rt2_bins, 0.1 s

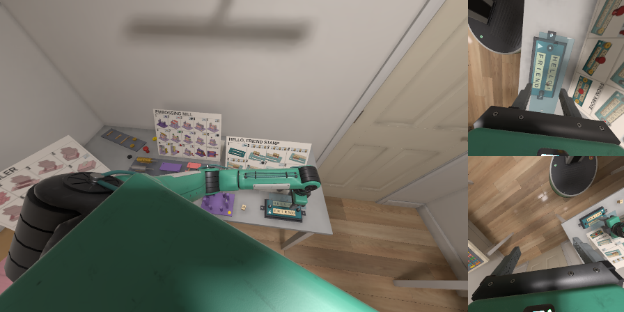R 407 -413 494, 0 0 -100, 0 100 0, 110. L 501 -62 125, 0 1 -100, 93 37 0, 57. Base. Head 29 52. Camera 121 32 825, 54 30 -78, 48 -88 0

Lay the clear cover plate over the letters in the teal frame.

0 128 128 128 128 128 128 0 128 127 122 128 128 128 146 128 128 128 128 128
